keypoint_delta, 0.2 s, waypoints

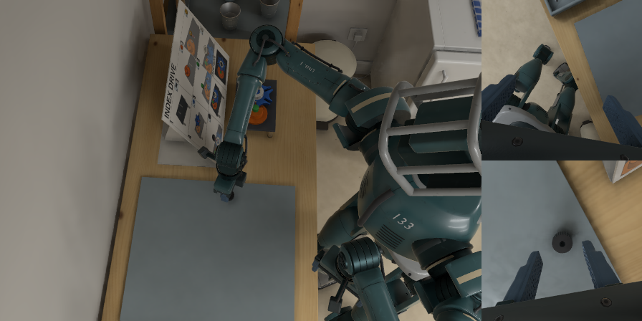R 2 1396 627, 0 100 0, 37 0 93, 51. L 246 1171 300, 0 100 0, -76 0 64, 110. Base. Camera 1460, 2 89 46, 100 -3 0

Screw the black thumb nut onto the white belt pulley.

R501525499504500508498500493 L500500500501500501499500499 B500500500
